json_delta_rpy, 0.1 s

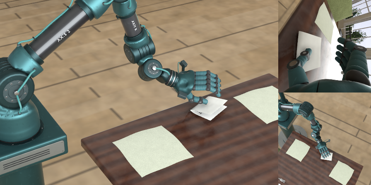R 700 -170 816, 79 -45 -41, 18 -47 87, 73, tips 0 -48 144, 35 43 146, 12 43 147, -12 43 147, -35 43 146. Camera -293 -1259 1730, 45 72 -53, 85 -53 1

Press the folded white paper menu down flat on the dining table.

{"arm": {"position": {"x": 8.2, "y": 12.1, "z": 0.9}, "grip": 0.56}}
